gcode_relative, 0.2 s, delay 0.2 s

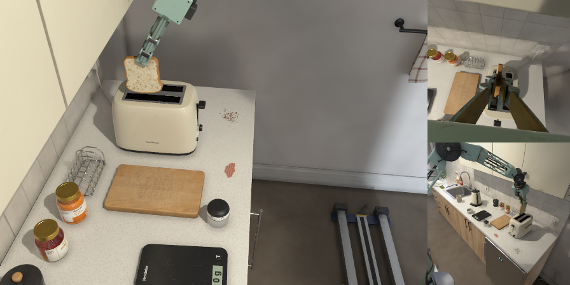R 998 -361 335, 48 0 -88, 1 -100 0, 11. Camera 706 645 925, 7 -74 -66, -99 -10 2

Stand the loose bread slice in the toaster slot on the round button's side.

G91 G1 X0.1 Y0.8 Z-15.2 A0.0 B0.0 C0.0 S11.2
